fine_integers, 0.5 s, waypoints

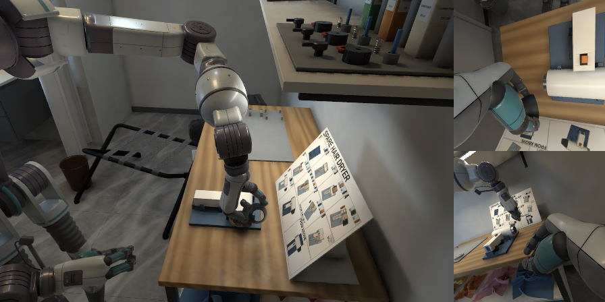R 383 4 67, 8 86 -50, 97 5 25, 6, tips 22 45 153, 30 71 155, 6 71 154. L 681 236 124, 58 37 -73, 38 66 64, 34, tips 21 -20 153, 21 -94 155, 9 -55 80. Base. Camera 817 -338 728, -31 77 -56, 92 38 2
38344,364,6682,-14713,-17936,-11127,604,2162,4467,15318,2978,7123,15466,585,7100,15432,68083,23583,12432,7988,24228,7917,3371,2114,-2049,15299,2149,-9437,15452,856,-5483,8038,0,0,0

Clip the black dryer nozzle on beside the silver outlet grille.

38343,351,6693,-14683,-17957,-11134,630,2167,4524,15259,2977,7149,15476,585,7129,15464,64788,20932,9709,13443,25088,12672,1824,2175,-2732,15215,2214,-8753,15388,853,-5492,8040,0,1,2
